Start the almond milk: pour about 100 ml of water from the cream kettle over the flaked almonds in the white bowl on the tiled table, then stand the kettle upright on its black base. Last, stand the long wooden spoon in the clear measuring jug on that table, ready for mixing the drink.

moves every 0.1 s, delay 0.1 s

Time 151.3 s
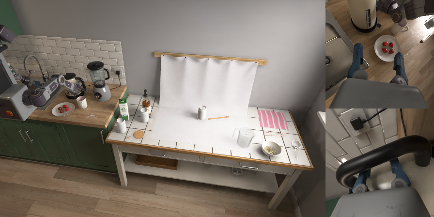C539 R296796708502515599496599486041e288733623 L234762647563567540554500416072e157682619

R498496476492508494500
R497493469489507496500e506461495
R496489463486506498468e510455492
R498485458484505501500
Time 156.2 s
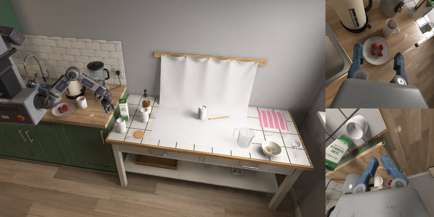C539 R389784584488599506458500409007e348689573 L253762635559567545560500420072e178682601

B482451519
B482448521
B481446521
B480443522
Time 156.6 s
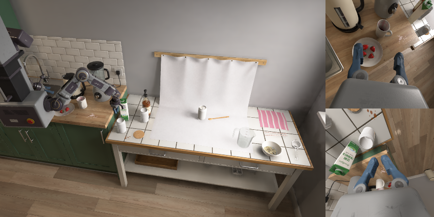C539 R408784583488599505464500407007e371689569 L270762625557567548565500424072e199682585

B479441523
B478438524
B478436524
B477434525
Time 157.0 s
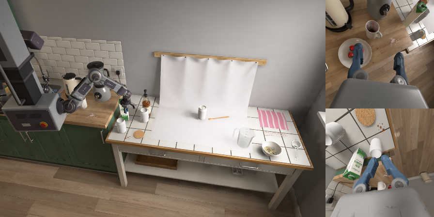C539 R427784583487599504469500405007e387689567 L286762617554567552569500428072e215682574

B476433526
B476431527
B476429527
B475428528
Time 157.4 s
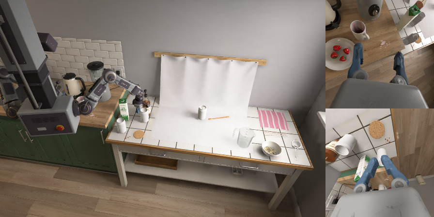C539 R450784584487599503476500403007e412689566 L307762608550567555575500433072e240682560

B474427528
B474426529
B474425529
B474425529
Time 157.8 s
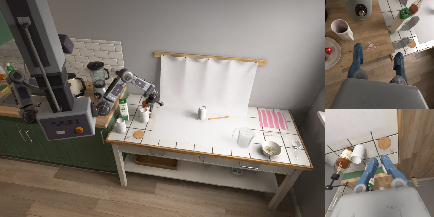C539 R479784589487599502485500401007e446689567 L335762599544567560580500440072e276682544

B474425529
B474424529
B474424529
B474424529
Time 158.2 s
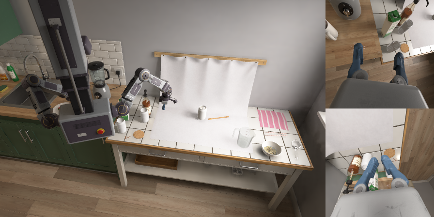C539 R502784594487599501493500400007e467689570 L357762594540567563584500447072e299682536

B474425529
B474425529
B474426529
B474426529
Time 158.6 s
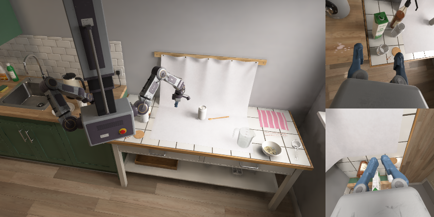C539 R527784603487599500501500400007e495689575 L383762590534567566589500454072e330682527

B475428528
B475429527
B476430527
B476432526
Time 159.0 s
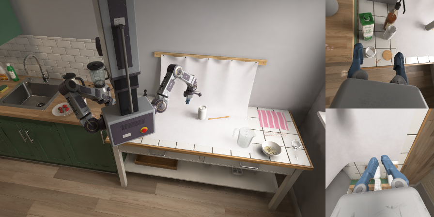C539 R551784613487599499509500400007e521689583 L408762588529567569592500461072e360682521

B477434526
B477436525
B478437524
B479440523
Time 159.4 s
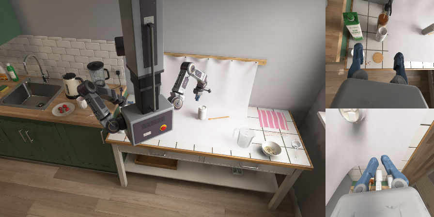C539 R574784625487599498517500402007e549689593 L434762588523567571595500469072e395682517

B480442522
B480445521
B481447520
B482450520
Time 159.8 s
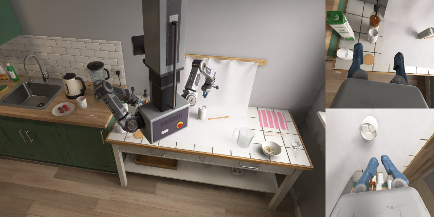C539 R589784634487599497523500403007e564689600 L452762590519567572597500474072e413682517

B483453519
B484456517
B486459515
B487462514
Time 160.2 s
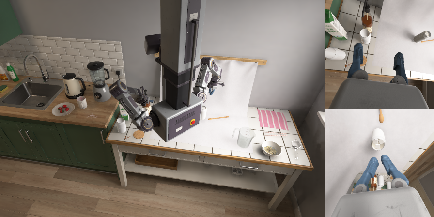C539 R603784644487599496528500404007e579689608 L468762592515567573598500480072e434682517

B488466514
B488469513
B488474511
B486481509
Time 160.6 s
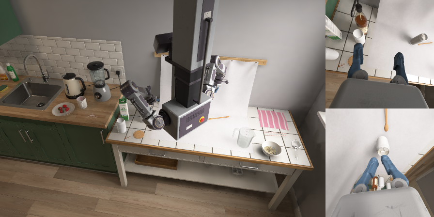C539 R613784651487599496532500405007e591689615 L480762595512567573599500484072e449682518

B486487508
B487490507
B490492505
B493494503
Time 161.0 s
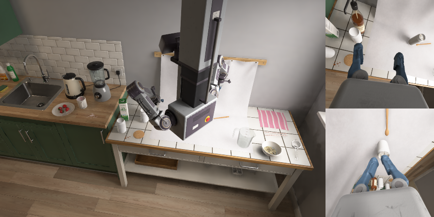C539 R619784653487599496534500406007e598689616 L487762593510567574599500486072e459682515

B496496502
hold
hold
hold
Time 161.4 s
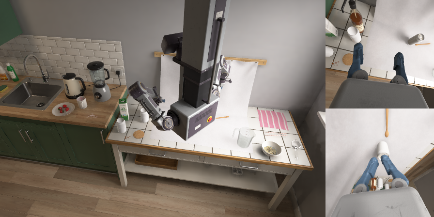C539 R620784653487599496535500406007e599689616 L489762592510567574599500487072e460682515

hold
hold
R506509498500501499500
R512520496500503498500
R522535493501505497500
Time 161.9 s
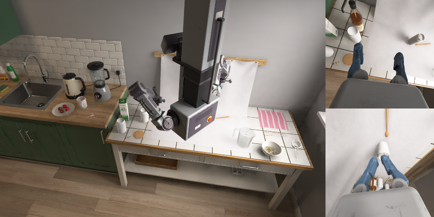C539 R621785653488599496534500406007e600690617 L489762592510567574599500487072e460682515

R528545490501506496500
R534553488502508495500
R536557487502508494500
R537559487502508494500
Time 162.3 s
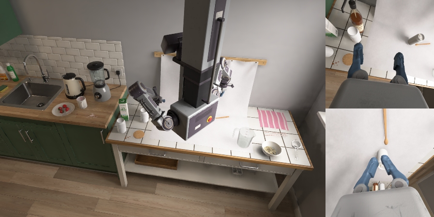C539 R630799650491600497528500404007e606700622 L489762592510567574599500487072e460682515

R537560487502508494500
R534562488502508494500
R530564490502507495500
R521564493502505496500e531552494
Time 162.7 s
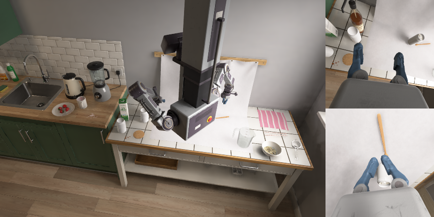C539 R640816647496600498521499402007e613712624 L489762592510567574599500487072e460682515

R514562495
R507552498501502498500
R504539499
R503523500
